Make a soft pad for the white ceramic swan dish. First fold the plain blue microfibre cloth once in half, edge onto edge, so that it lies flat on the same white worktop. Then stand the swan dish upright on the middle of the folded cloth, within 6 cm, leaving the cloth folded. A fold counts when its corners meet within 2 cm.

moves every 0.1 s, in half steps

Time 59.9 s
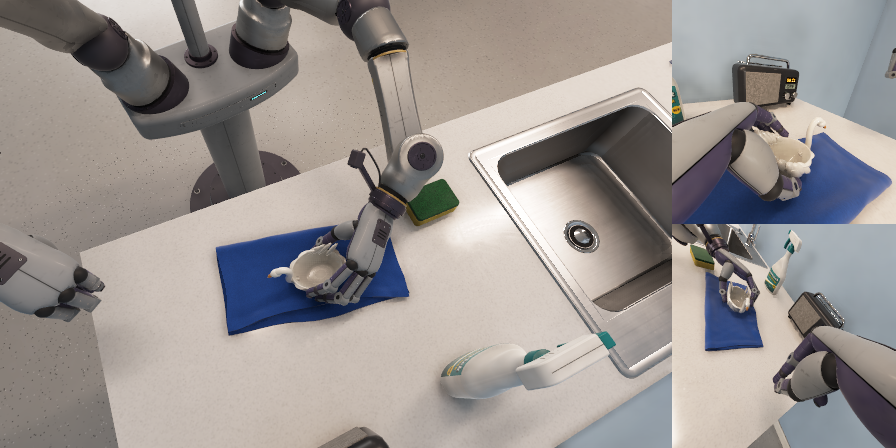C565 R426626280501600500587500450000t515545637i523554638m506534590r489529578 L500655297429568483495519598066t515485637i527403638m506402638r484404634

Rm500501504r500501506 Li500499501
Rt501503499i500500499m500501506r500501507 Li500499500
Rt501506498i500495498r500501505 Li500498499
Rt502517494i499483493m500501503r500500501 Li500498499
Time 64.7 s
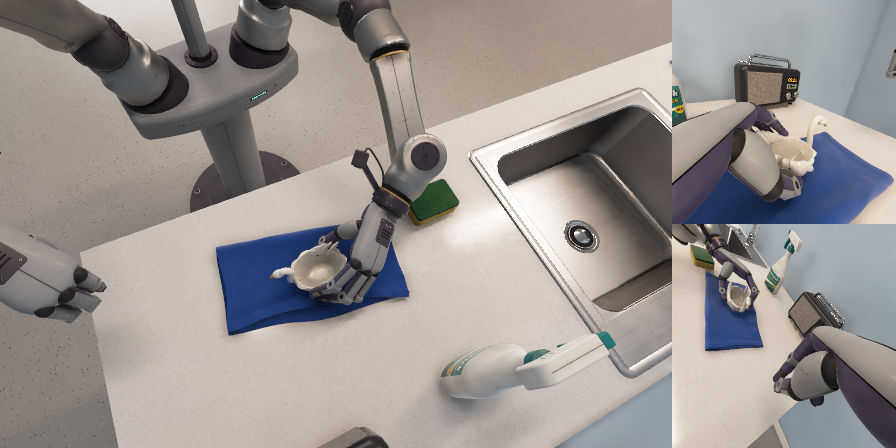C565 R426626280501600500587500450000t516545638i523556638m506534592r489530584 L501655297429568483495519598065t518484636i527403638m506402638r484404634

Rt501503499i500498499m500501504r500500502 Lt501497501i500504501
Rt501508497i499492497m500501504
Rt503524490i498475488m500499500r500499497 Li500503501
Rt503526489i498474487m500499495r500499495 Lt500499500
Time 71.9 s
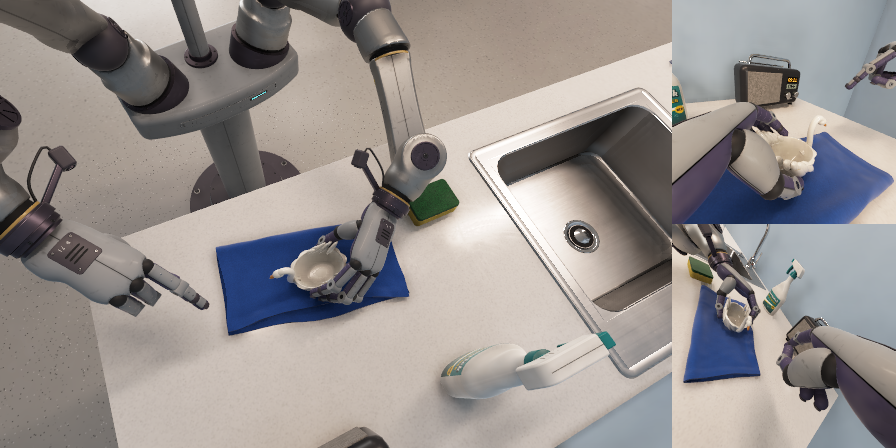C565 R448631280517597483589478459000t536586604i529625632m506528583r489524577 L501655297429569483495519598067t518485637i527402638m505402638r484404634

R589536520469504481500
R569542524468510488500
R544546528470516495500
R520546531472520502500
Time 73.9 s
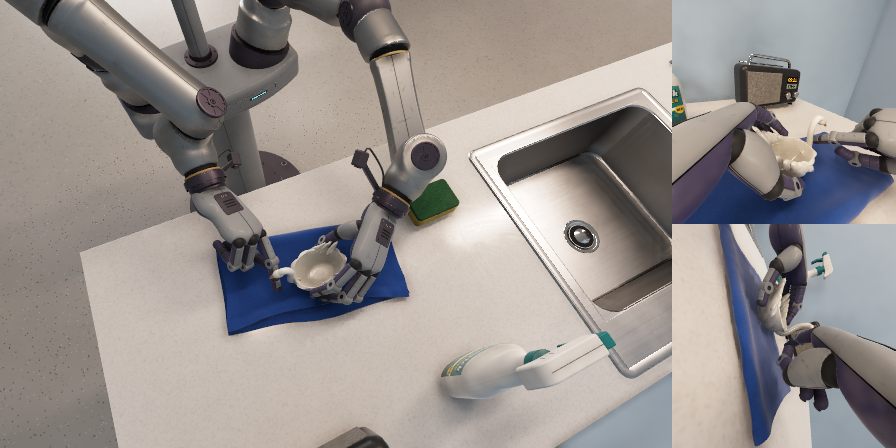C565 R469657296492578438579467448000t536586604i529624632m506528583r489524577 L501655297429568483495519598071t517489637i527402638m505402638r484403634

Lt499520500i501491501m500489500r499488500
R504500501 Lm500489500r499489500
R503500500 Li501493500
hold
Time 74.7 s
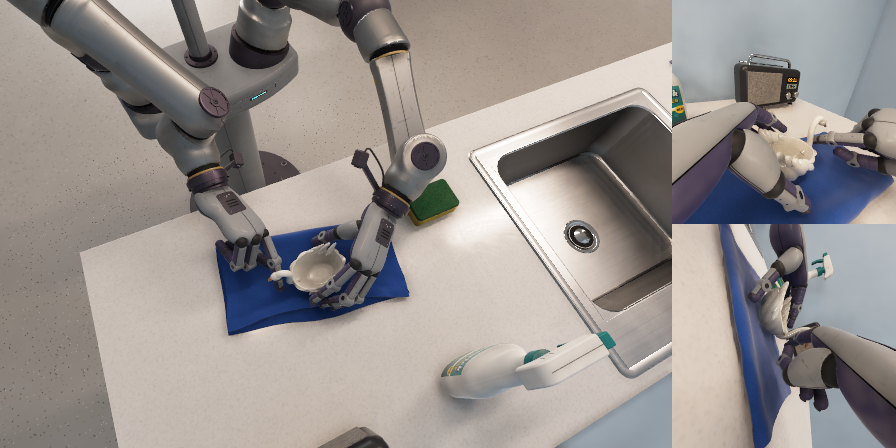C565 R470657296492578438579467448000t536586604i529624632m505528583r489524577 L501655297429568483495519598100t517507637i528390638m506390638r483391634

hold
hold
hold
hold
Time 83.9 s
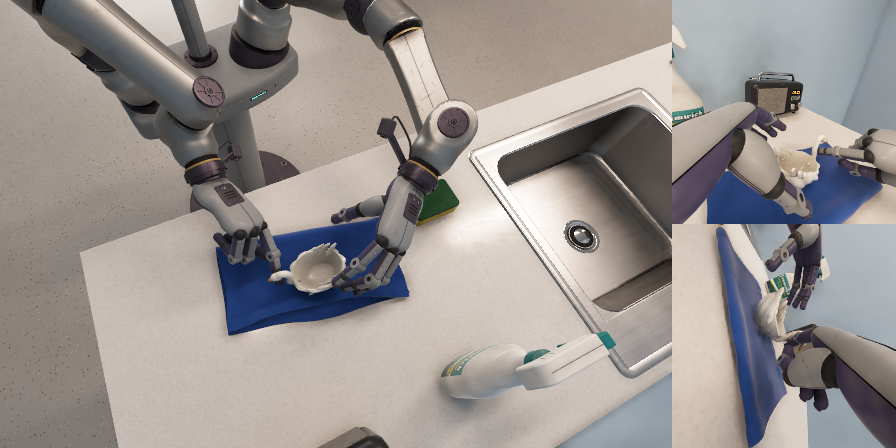C565 R469654298492578438579467448000t536586604i529624632m506528583r489524577 L510640302429569483495519598106t517511636i528387637m506387637r483386634

R453486544 L517444550
R448468537 L510448552
R450452523 L507454549
R457442513 L504464538
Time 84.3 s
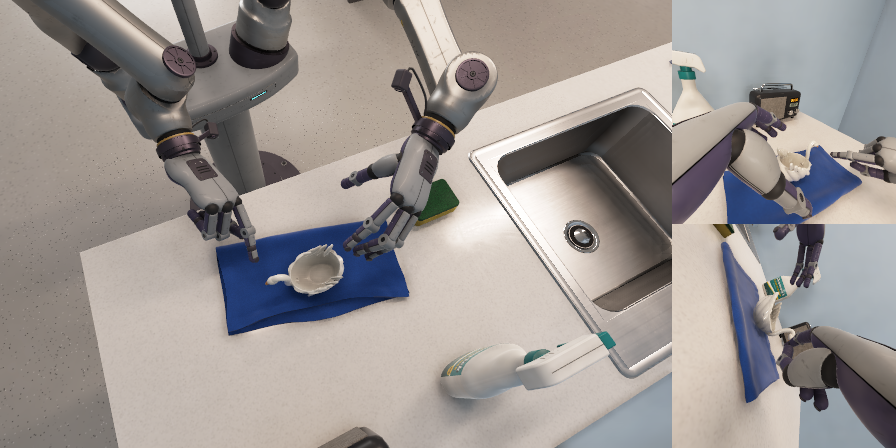C565 R458647306492578438579467448000t536586604i529624632m506528583r489524577 L513628313429568483495519598106t517511636i528387638m506387637r483386634

R459438507 L506472529
R463442505 L504484517
R468446503 L500496506
R473456503
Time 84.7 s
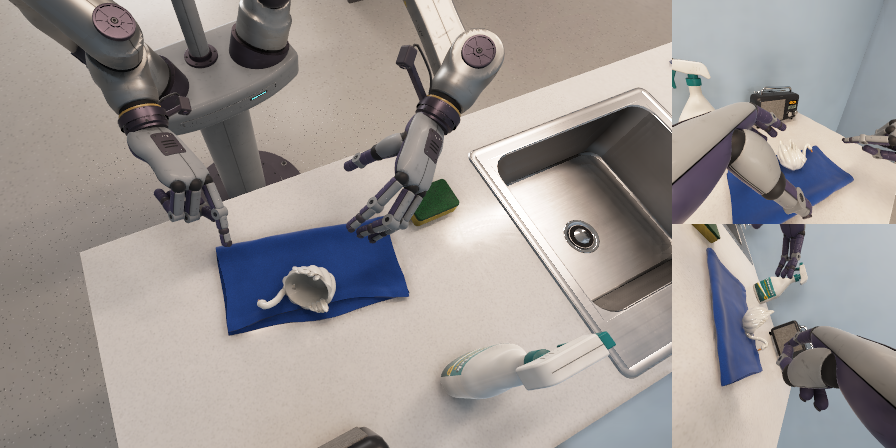C565 R450635307492578438579467448000t536586604i529624632m505528583r489524577 L514624317429569483495519598106t517511636i528387638m506387637r483386634

R479466503
R489482501
hold
R500500500
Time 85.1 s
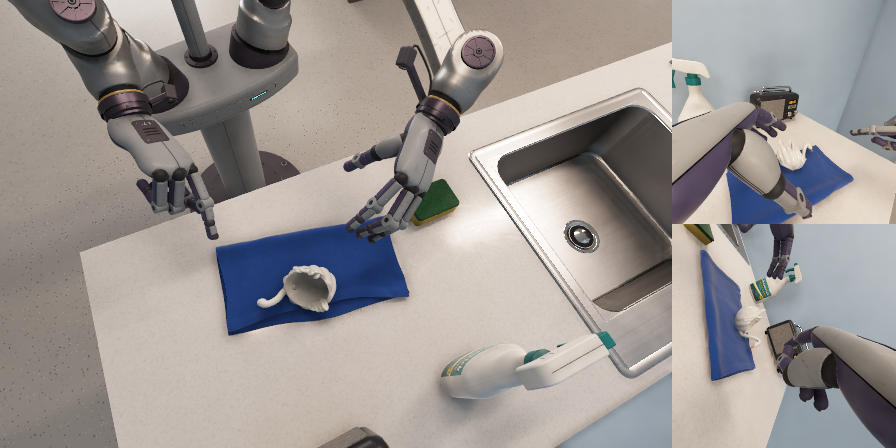C565 R447630308492578438579467448000t536586604i529624632m505528583r489524577 L514625317429568483495519598106t517511636i528387638m506387637r483386634

hold
hold
Lr500502500
Lt500501500i500499500m500499500r502517501
Lr505554491
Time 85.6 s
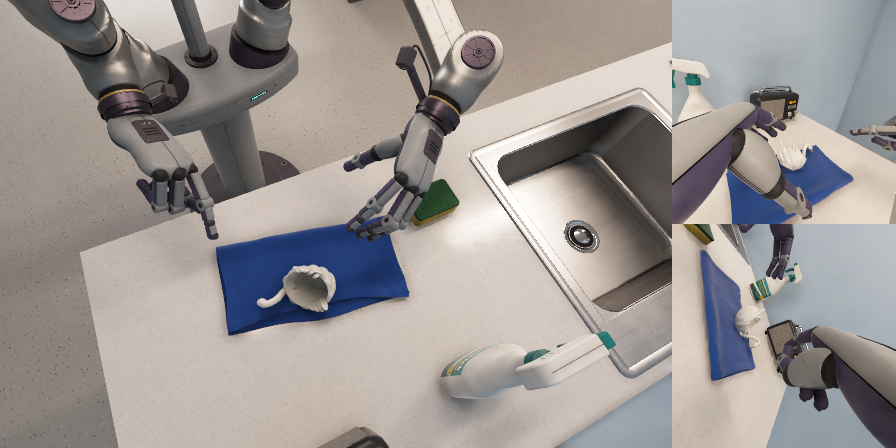C565 R447630308492578438579467448000t536586604i529624632m505528583r489524577 L514625317429569483495519598106t517511636i528386637m506386637r483395635

Lt500502500i500499500m500498501r506573468
Li500499500r505562456
Lm500499500r502533462
hold
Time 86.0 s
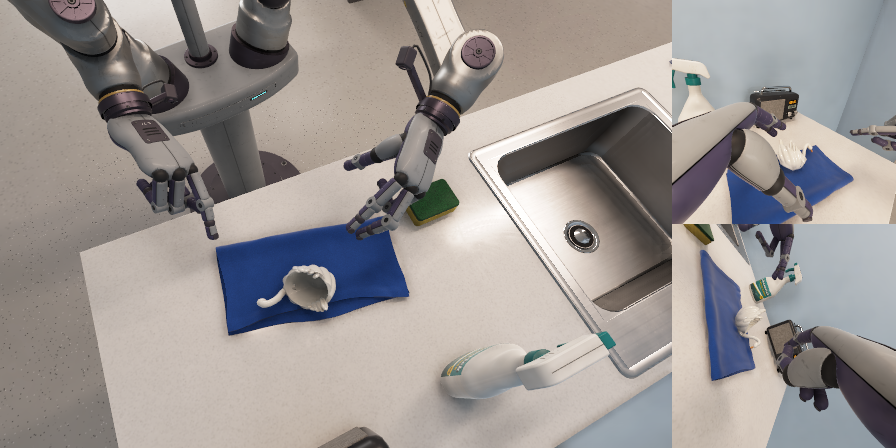C565 R447630308492578438579467448000t536586604i529624632m505528583r489524577 L514625317429569483495519598106t517512636i528385637m505385638r489467593

Lr500504492
hold
L496498496499494501500r500501499
L488500492497484500500
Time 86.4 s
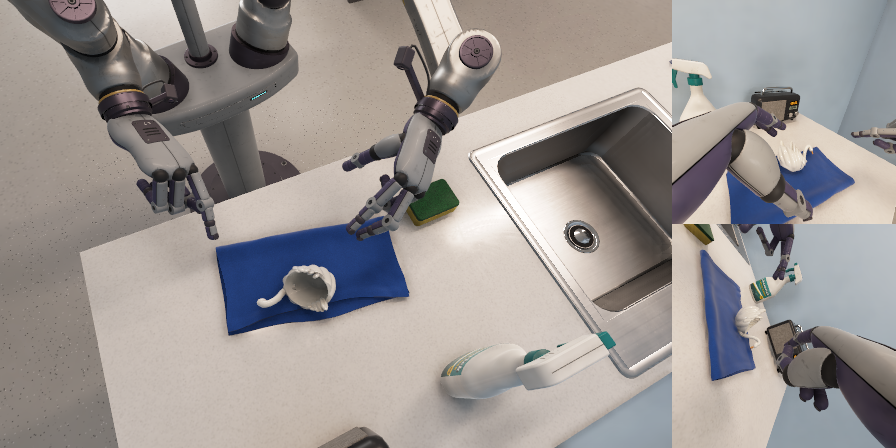C565 R447630308492578438579467448000t536586604i529624632m506528583r489524577 L513624316429568480492519598106t517513635i528385637m506385638r489470588

L481502488496476496500
L478502486495468490500
L476502484498466485500
R500500500 L476504484502468480500
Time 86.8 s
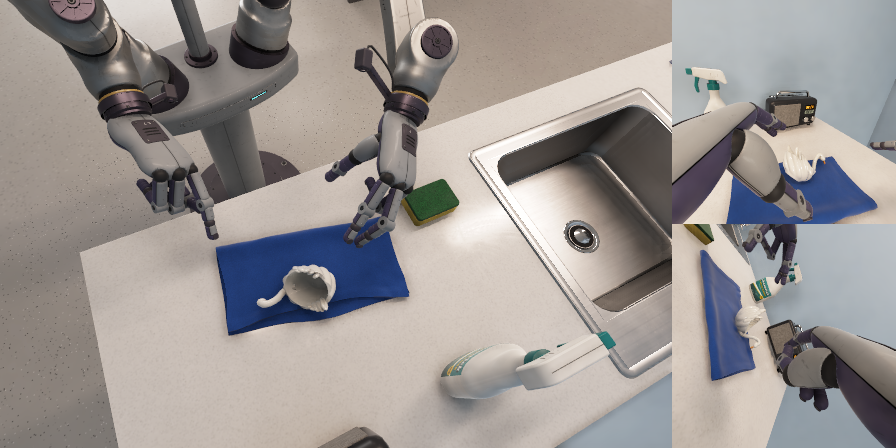C565 R447630308492578438579467448000t536586604i529624632m506528583r489524577 L509625312441572464472523593106t517513635i528385637m506385638r489470588

L478504483504470477500
L478504483506472476500
L478504483507474477500
L482502481507476477500
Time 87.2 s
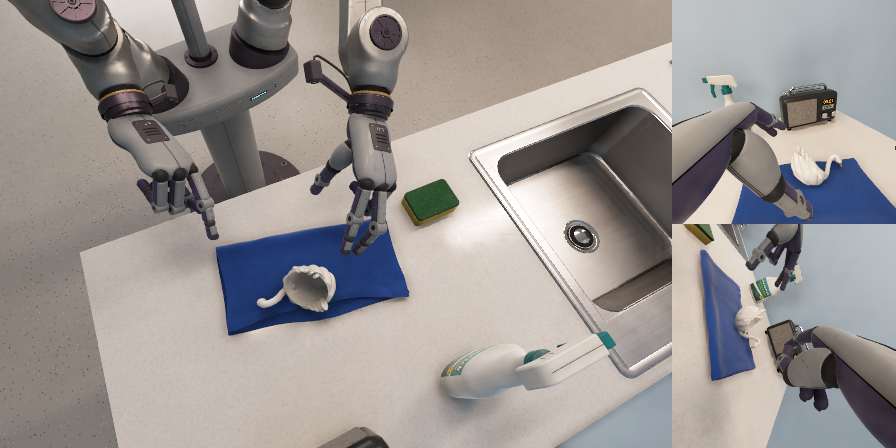C565 R447630308492578438579467448000t536586604i529624632m505528583r489524577 L505627308462582458457525587106t517513635i528385637m505385638r489470588

L481504483510478477500
L479508481514478475500
L479508479518476476500
L480508477520476478500
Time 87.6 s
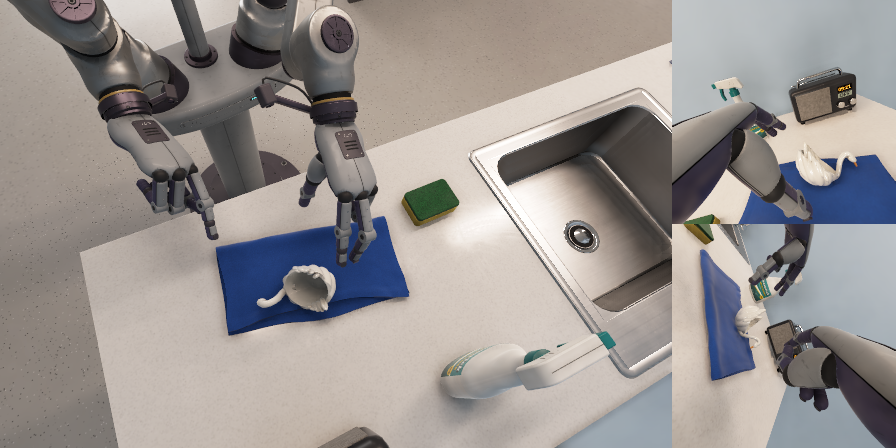C565 R447630308492578438579467448000t536586604i529624632m505528583r489524577 L502629304484591462447525581106t517513635i528385637m506385638r489470588

L483508477519476479500
L481510476520474480500
L484512475520472486500
L484512473521472492500
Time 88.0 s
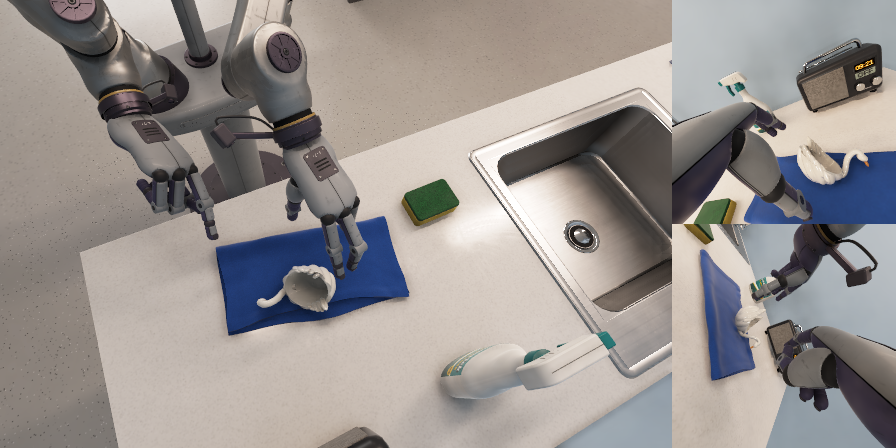C565 R447630308492578438579467448000t536586604i529624632m505528583r489524577 L500631300501597475435520573106t517513635i528385637m505385638r489470588

L488512474518472497500
L489514477516474503500
L492516479509480505500
L489520477503488503500
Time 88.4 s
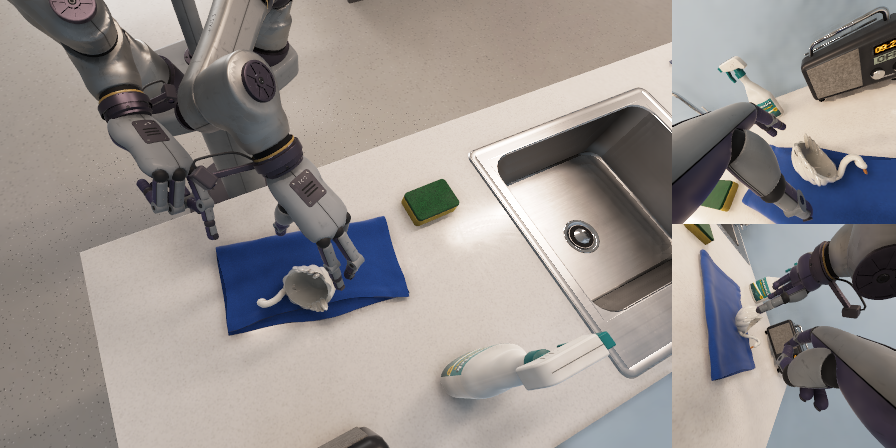C565 R447630308492578438579467448000t536586604i529624632m505528583r489524577 L497635295502599485423511563106t517513635i528385637m506385638r489470588

L495514482499494501500
hold
L501500499
hold
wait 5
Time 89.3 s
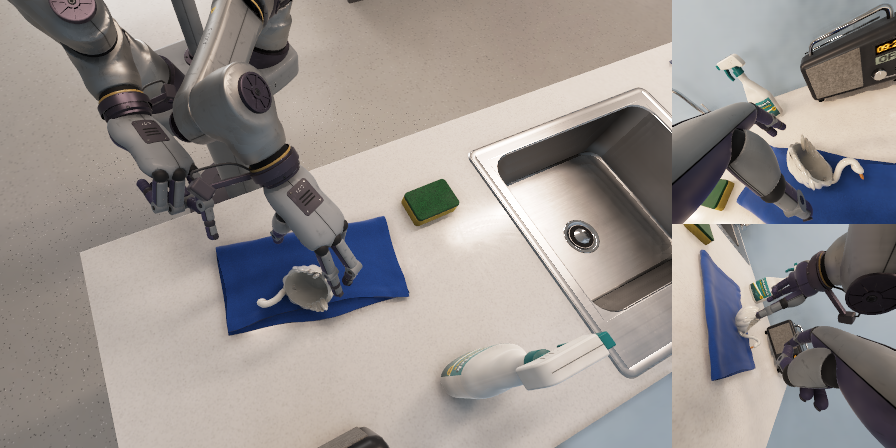C565 R447630308492578438579467448000t536586604i529624632m506528583r489524577 L497636294502599484422511561106t517513635i528385637m505385638r489470588

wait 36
L500504497
R494506500 L500514494500500497500
R490510499 L501528490500502494500
R486514501 L503542487500502494500
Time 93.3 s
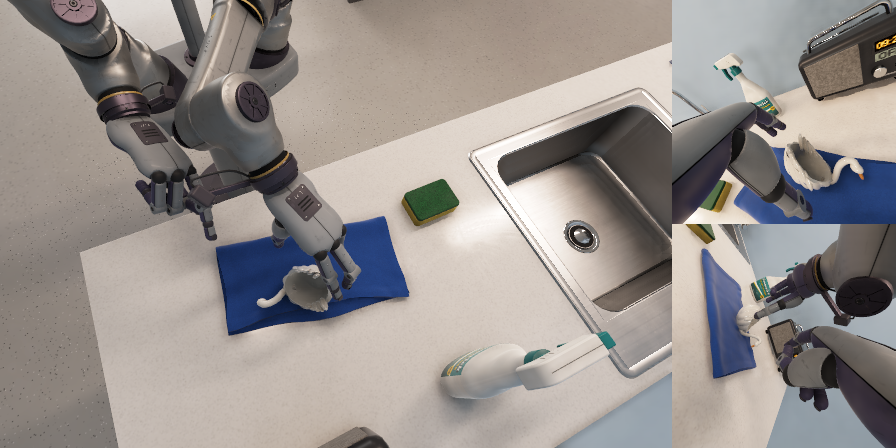C565 R446631308492578438579467448000t536586604i529624632m505528583r489524577 L497639292504599484423513562106t517513635i528385637m506385638r489470588

R483518501 L505552486500500494500
R482518500 L502550489
R486514498 L499542492
R490510499 L500532494
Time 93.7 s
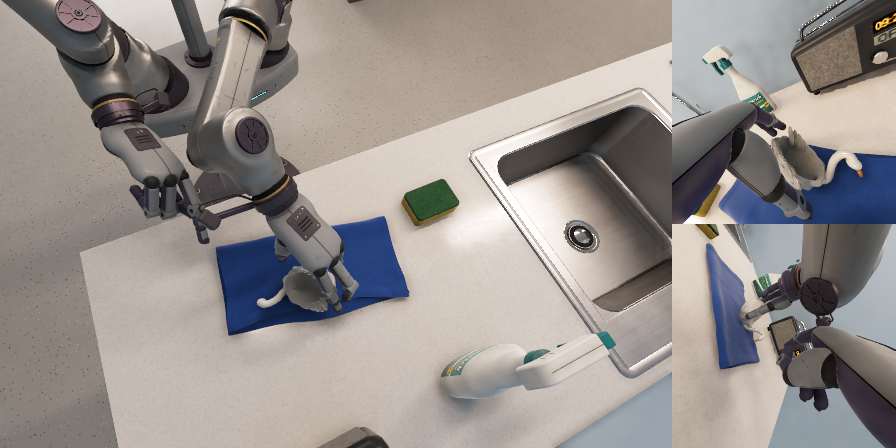C565 R442635308492578438579467448000t536586604i529624632m505528583r489524577 L498649290507599484423515562106t517513635i528385637m506385638r489470588

R494506500 L500522497
hold
hold
hold
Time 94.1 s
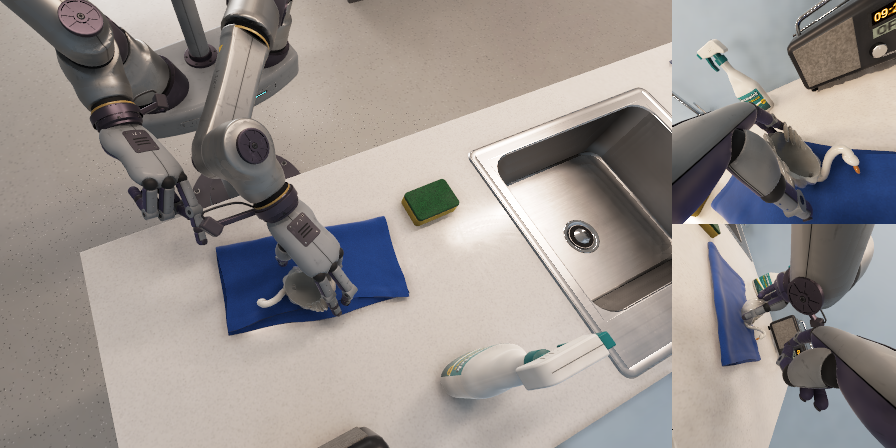C565 R442635308492578438579467448000t536586604i529624632m506528583r489524577 L498652290506599484423515562106t517513635i528385637m505385638r489470588

Lt500490502i500505501m500505500
hold
Lt500491501i499506500m500505500
Lt500495500i500504500m500505500
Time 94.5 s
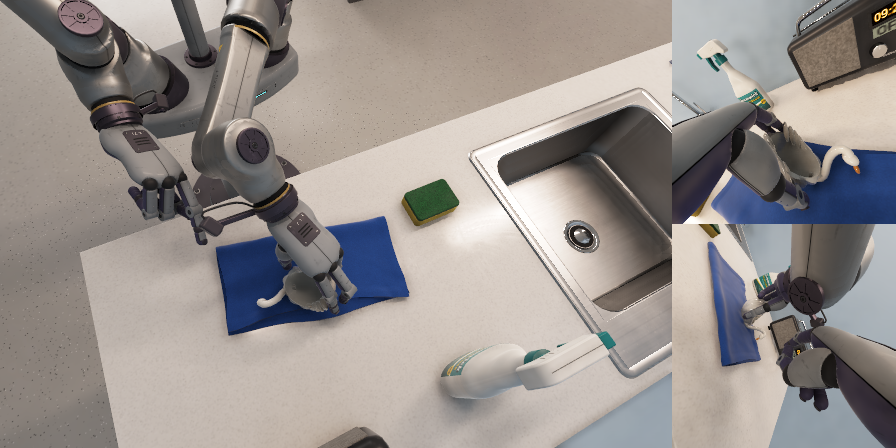C565 R442635308492578438579467448000t536586604i529624632m505528583r489524577 L498652290506599484423515562096t517503637i528391638m505390638r489470588

Lt500497500i500504500m500505500
Lt500496500i500505500m500505500
Lt500495500i500505500m500505500
Li500504500m500505500
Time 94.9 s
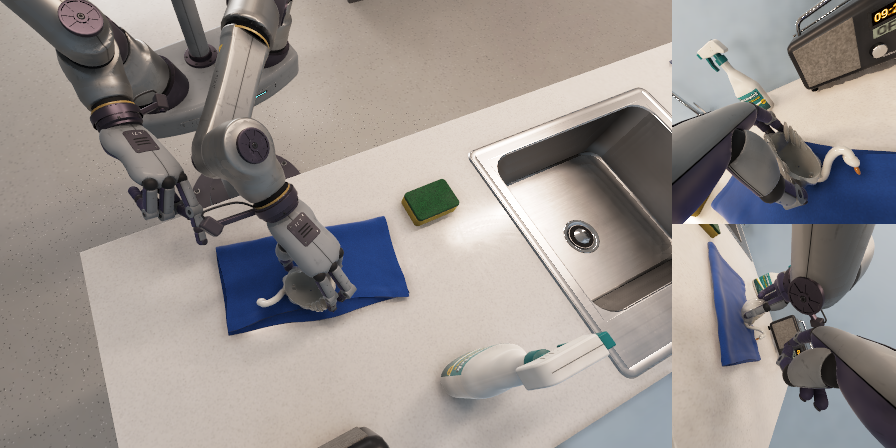C565 R442635308492578438579467448000t536586604i529624632m506528583r489524577 L498652290506599484423515562085t517498637i527396638m505396638r489470588

Lt500496500i500505500m500505500
Lt499500500i500505500m500505500
Lt500501500i500501500m500505500
Li500498500m500505500
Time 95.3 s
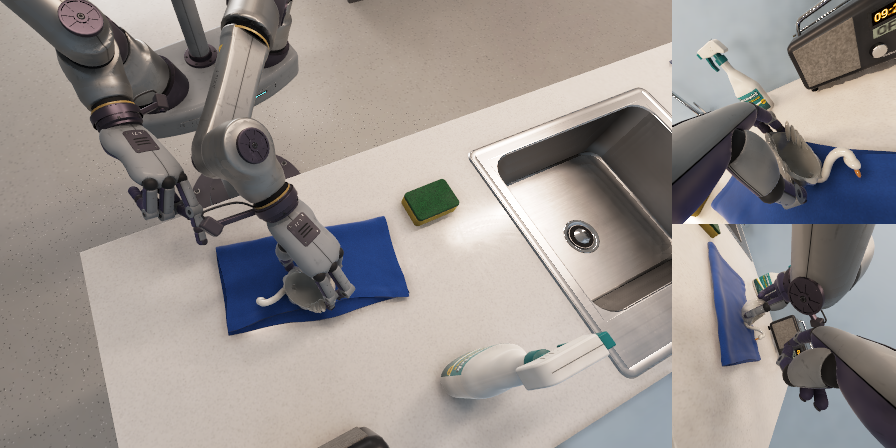C565 R442635308492578438579467448000t536586604i529624632m506528583r489524577 L498652290506599484423515562081t516498637i527399638m505402638r489470588

Li500498500m500505500
Lm500505500
Lm500505500
Lm500505500
Lt500497500i500502500m500501500
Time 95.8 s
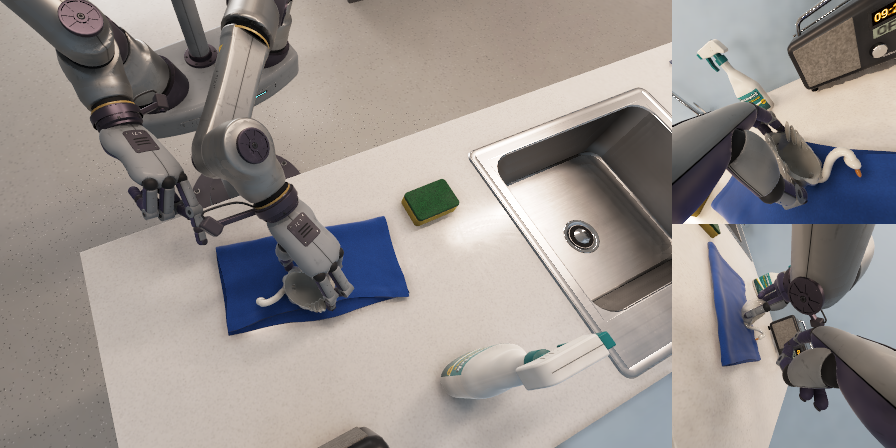C565 R442635308492578438579467448000t536586604i529624632m506528583r489524577 L498652290506599484423515562079t517498637i527398638m506408638r489470588

Lt500488500i500506500m500504499r500501496
Lt500479500i499510501m500508499r500502495
Lt501478500i499510501m500511498
Lt501478499i499512500m500515497r500501495
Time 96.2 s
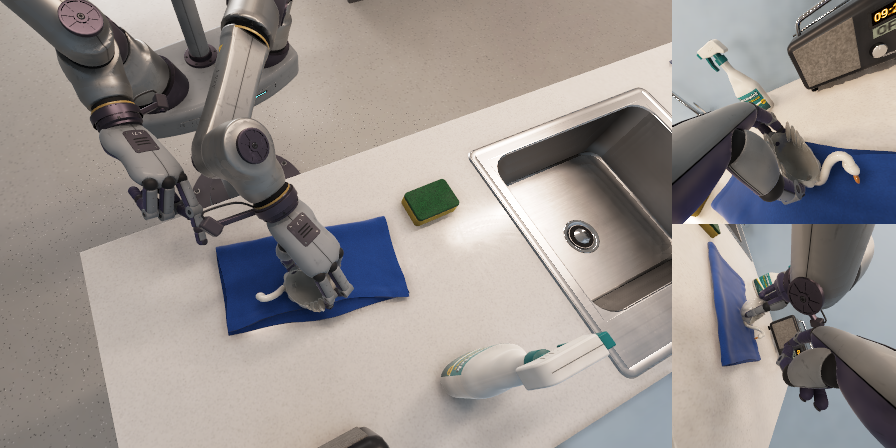C565 R442635308492578438579467448000t536586604i529624632m505528583r489524577 L498652290506599484423515562069t517491637i527403638m506408638r489471584

R503506497 L501498501500502500500i499511500m500515497r500501495
R508518491 L500492503499502501500r500501495
R512524489 L502488504498506509500r500501495
R511520491 L503490503497512521500i500508500r500501495
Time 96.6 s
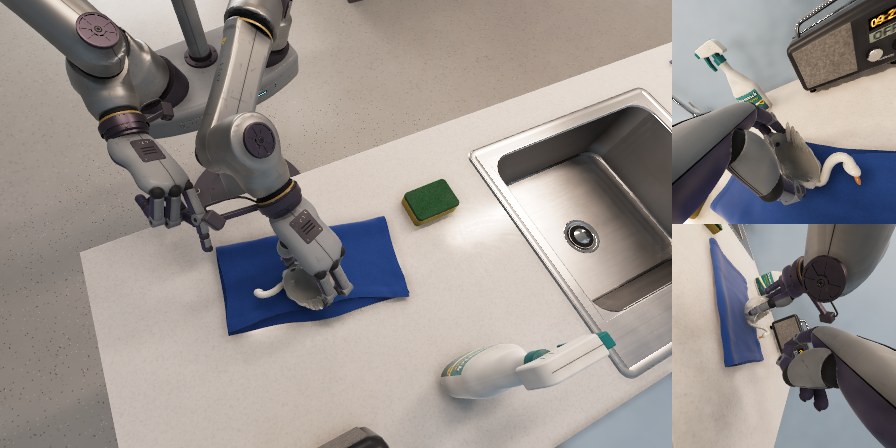C565 R443639306492578438579467448000t536586604i529624632m506528583r489524577 L498651290501599483425512565069t517492637i527405638m505409638r489472577

R511516494 L507490504495514530500r500501495
R508516494 L506490505493516532500r500500495
R508516494 L507490507489516530500
R509516492 L506492505486516531500
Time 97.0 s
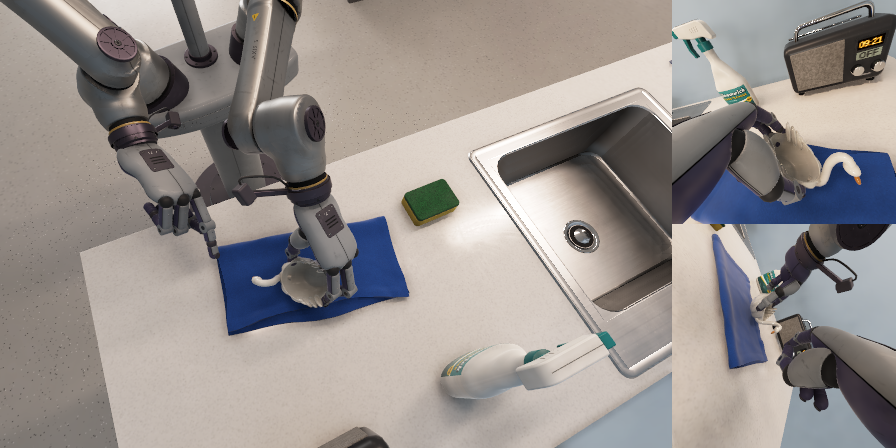C565 R445643304492578438579467448000t536586604i529624632m506528583r489524577 L498649291477595478431500573069t517492637i527405638m506409638r489473572

R511516491 L507494507485514532500r500499498
R511518491 L508494509483512531500
R511518491 L508496512482508529500
R511520491 L508498512479506530500
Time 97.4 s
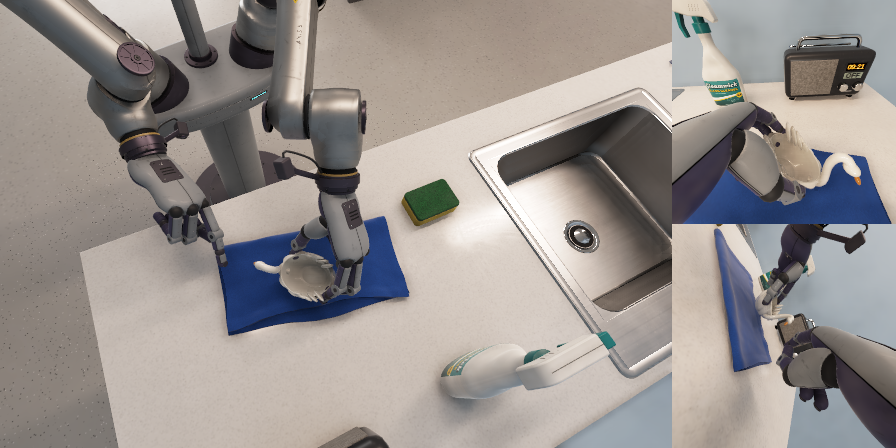C565 R448646302492578438579467448000t536586604i529624632m506528583r489524577 L498648292454584469438495578069t516492637i527405638m505409638r489472571

R512520489 L507502514478502528500
R516520488 L508504515476498527500
R518520489 L508506515475492526500
R521520489 L505510515476486521500
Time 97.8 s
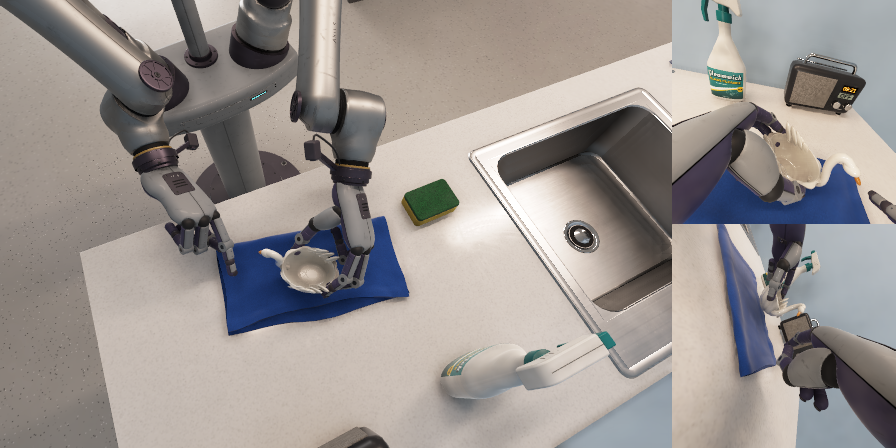C565 R451651300492578438579467448000t536586604i529624632m506528583r489524577 L500648295442566453436498577069t516492637i527405638m505409638r489472571

R523516489 L504510517477480517500
R528514490 L502510515479476511500
R529510491 L502510515483472507500
R529508494 L497510513487470502500
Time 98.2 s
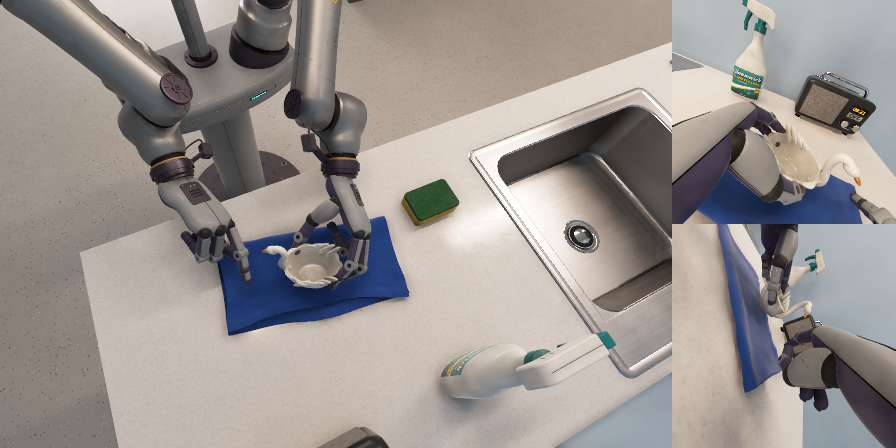C565 R457654298492578438579467448000t536586604i529624632m505528583r489524577 L501650297449554433422503563068t516492637i527405638m506409638r489472571

R530506497 L498508511490468499500
R527504500 L499510510494470498500
R523502501 L498510509500476497500
R521500503 L499508507503486497500
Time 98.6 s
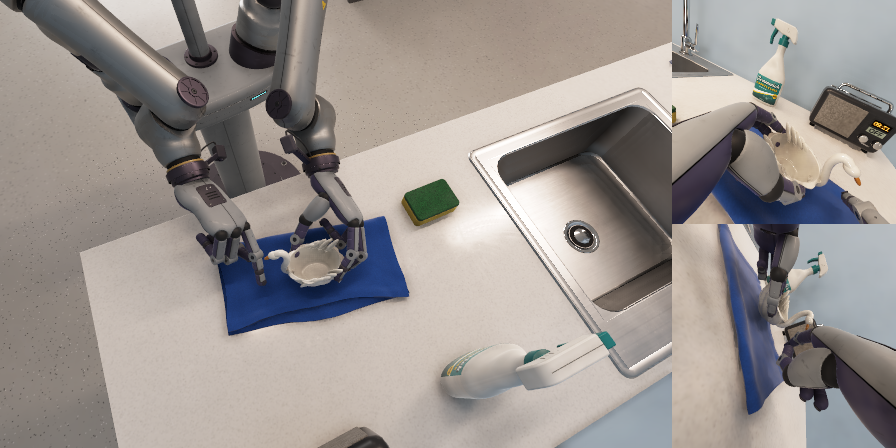C565 R463654298492578438579467448000t536586604i529624632m506528583r489524577 L501652299465553423411507545068t516492637i527405638m506409638r489472571

R521500503 L499506507501492499500
hold
R504500501
hold
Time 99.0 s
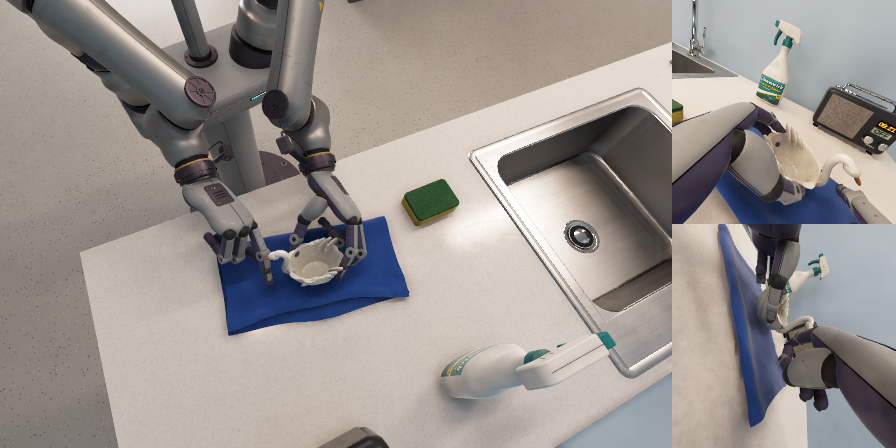C565 R465655298492578438579467448000t536586604i529624632m505528583r489524577 L501652300467553422410507543068t516492637i527405638m506409638r489472571

hold
R503498503 L501500499504498501500
R507498504 L501500499509496502500
R512498505 L500500500510494504500
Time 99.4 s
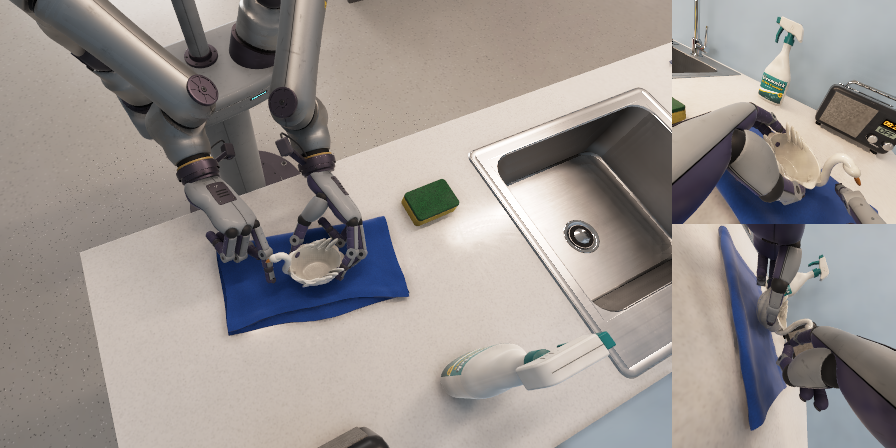C565 R466654299492578438579467448000t536586604i529624632m505528583r489524577 L501653300468556424409504541068t516492637i526405638m506409638r489472571

R512498505 L499498499510494504500
R509498505 L497498497509496505500
R507498504 L500498497507498504500
hold
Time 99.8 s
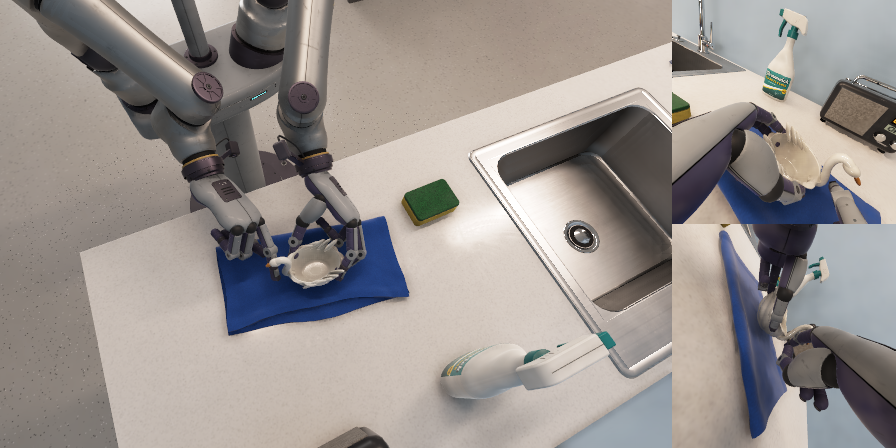C565 R468654299492578438579467448000t536586604i529624632m506528583r489524577 L501653300469560426408500538068t516492637i526405638m505409638r489472571

R501500501 L500500500
hold
hold
R501502499 Lt503479499i500507500
R503504497 L500502500
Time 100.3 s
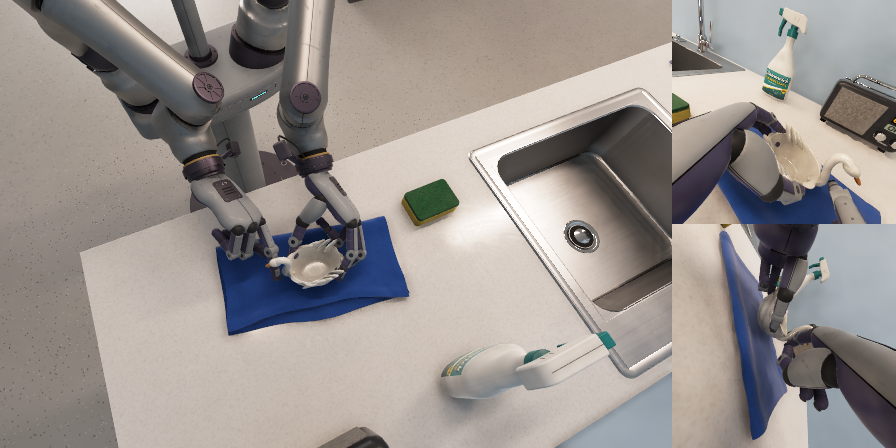C565 R468654299492578438579467448000t536586604i529624632m505528583r489524577 L501653300469560427408499539068t516492637i527405638m506409638r489472571

R501504496 L500504500
R501504496 L500504500
R503502497
R501502499 L500502500
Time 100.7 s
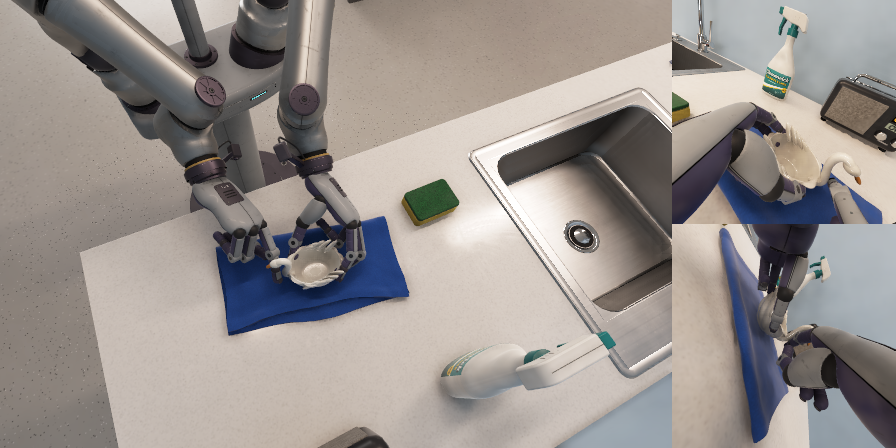C565 R469655299492578438579467448000t536586604i529624632m505528583r489524577 L501654299469560427408500539068t517492637i527405638m505410638r489472571

hold
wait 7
L500502500
hold
hold
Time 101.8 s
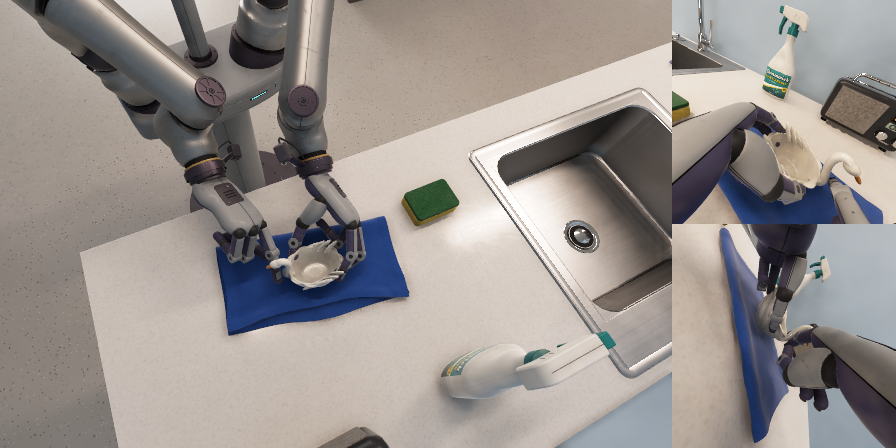C565 R469655299492578438579467448000t536586604i529624632m506528583r489524577 L501654299469560427408499539068t517492637i527405638m505410638r489472571

Lt501480498i500507500m499512498
hold
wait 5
L500502500
hold
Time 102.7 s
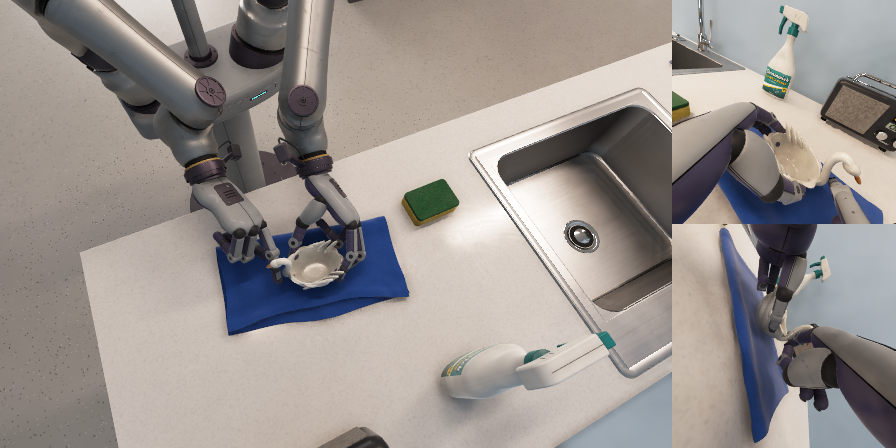C565 R469655299492578438579467448000t536586604i529624632m505528583r489524577 L501654299469560427408499539068t517492637i527404638m506409638r489472571

L499504501
hold
Li501508500
L500502500
hold
Li501508500
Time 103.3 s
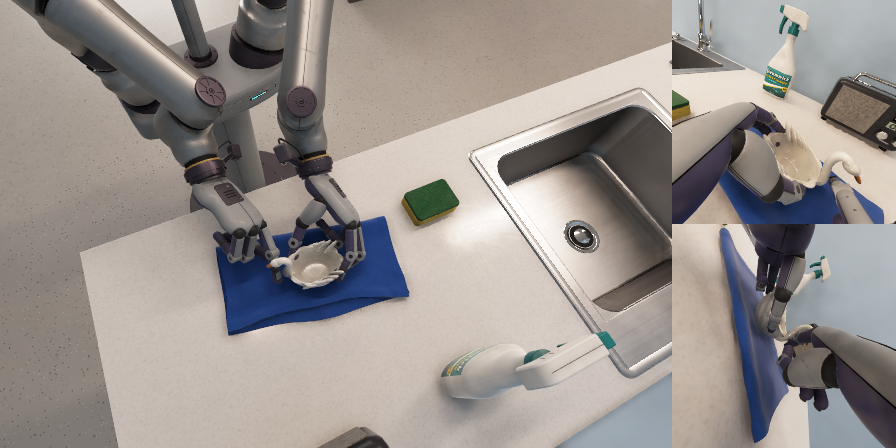C565 R469655299492578438579467448000t536586604i529624632m505528583r489524577 L501655300469560427408500539068t517492637i527404638m505409638r489472571

Li501508500
Li501508500
Li501508500
Li501508500
Lt500480499i501508500
Li501508500
Lt500483499i501506500m499510498
R503500500 Lt500488500i501504500m499508499
Lt500491500i501502500m499506499
R503500500 L500500500t499493500i501501500m499505499
Lt499495500i501501500m499504499
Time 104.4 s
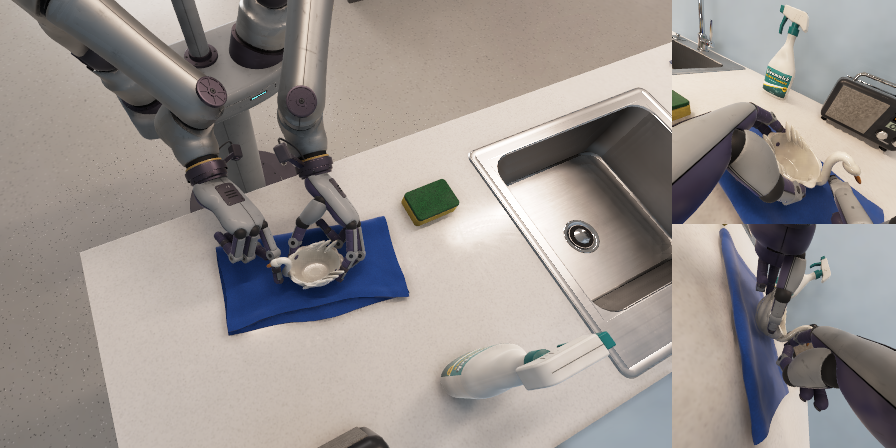C565 R469655299492578438579467448000t536586604i529624632m506528583r489524577 L501655300469560427408500539070t517492637i527403638m505409638r489472571

Lt499496500i501501500m499504499
Lt499497500i501501500r500500501
Li501500500m499504500r500500503
Lt499498500i501500500r500500504
Li501500500m500503500r500500504
Li501500500r500499504
Li501500500r500499503
Li501500500r500499503
Lt500502500i500499500m500497500r500500502
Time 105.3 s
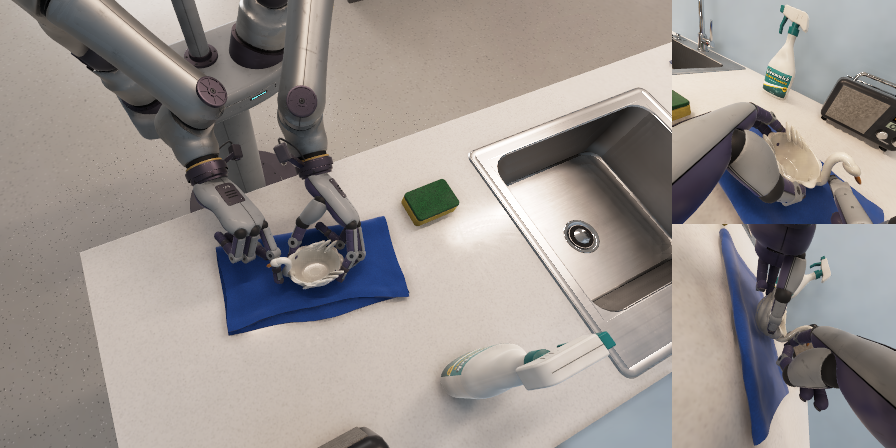C565 R469655299492578438579467448000t536586604i529624632m505528583r489524577 L501655300469560427408499539071t517493637i527402638m506408638r489471577

Lt499499501i500497500
hold
Lt498499501m500497501
Li500497499m500497500
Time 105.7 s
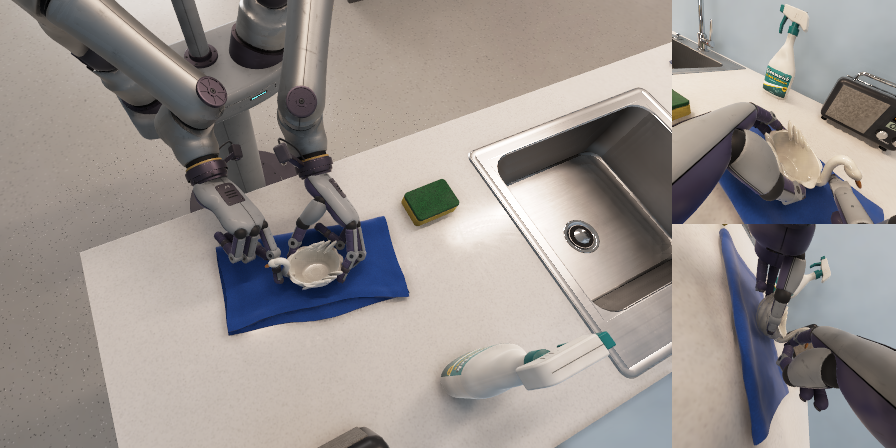C565 R469655299492578438579467448000t536586604i529624632m506528583r489524577 L501655300469560427408499539074t516493638i527400638m505405638r489471578

hold
Lm500497500
Li500497499m500497500
hold
Lm500497500
Li500498500m500497500
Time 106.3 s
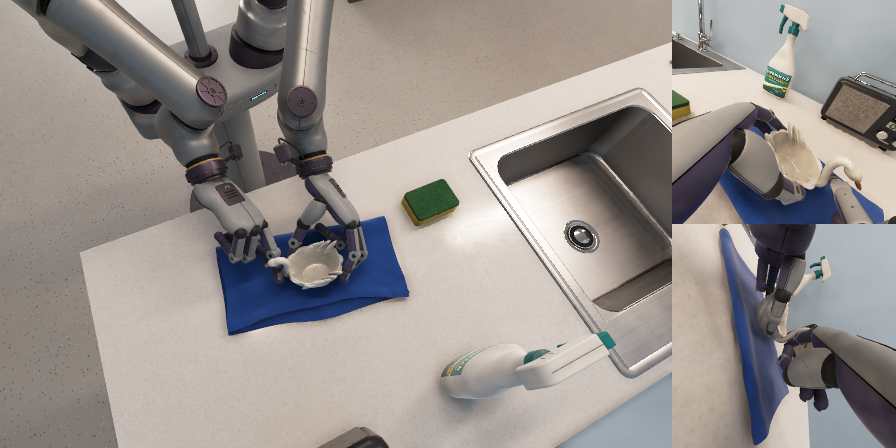C565 R469655299492578438579467448000t536586604i529624632m505528583r489524577 L501655300469560427408499539080t515494638i527395636m505399639r489471578

Li500499500
Lm500497500
Li500499500m500497500
hold
Lm500497500
Li500499500m500497500
hold
Lm500497500
Li500499500m500497500
hold
L499500501m500497500
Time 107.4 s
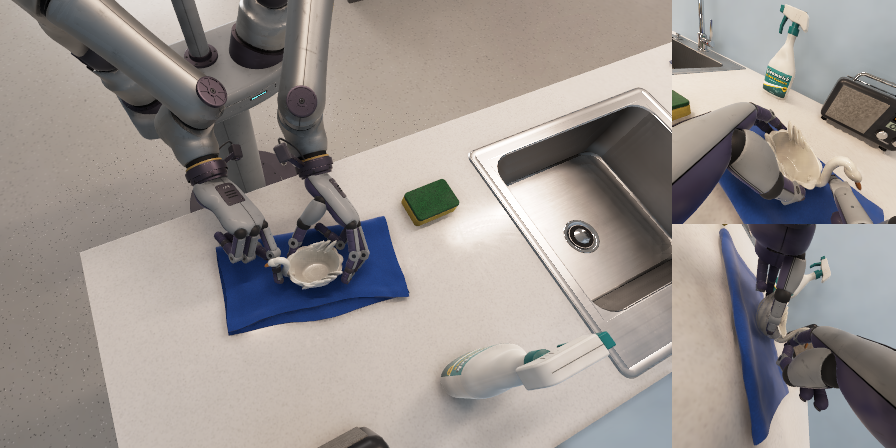C565 R469655299492578438579467448000t536586604i529624632m506528583r489524577 L501655300469560427408499539086t515494638i528392636m505391639r489471578

L497498500i500499500m500497500
L497498500
Lt501500501m500497500
L499498501i500499500m500497500
